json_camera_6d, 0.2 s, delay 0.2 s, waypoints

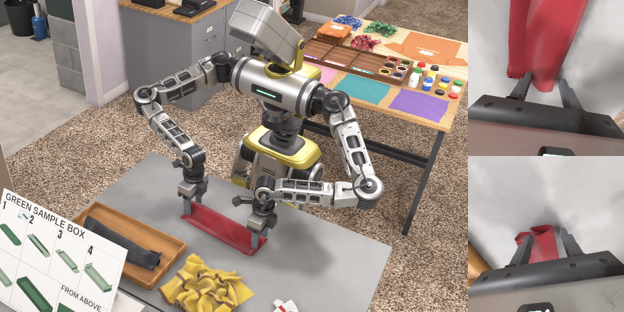R -139 169 1634, -6 80 60, 52 -49 70, 55. L 82 263 1530, -5 80 59, 51 -49 71, 55. Base. Camera 1952, 5 -80 -59
{"right": {"position": [-0.139, 0.169, 1.634], "rotation": [-0.854, -0.352, 0.382, 0.516, -0.490, 0.703], "gripper": 0.055}, "left": {"position": [0.082, 0.263, 1.530], "rotation": [-0.860, -0.334, 0.385, 0.508, -0.492, 0.707], "gripper": 0.055}, "base": [0.000, 0.000, 0.000]}

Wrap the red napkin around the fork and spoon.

{"right": {"position": [-0.139, 0.171, 1.636], "rotation": [-0.856, -0.350, 0.380, 0.514, -0.491, 0.703], "gripper": 0.055}, "left": {"position": [0.082, 0.264, 1.531], "rotation": [-0.859, -0.336, 0.387, 0.510, -0.492, 0.705], "gripper": 0.055}, "base": [0.000, 0.000, 0.000]}
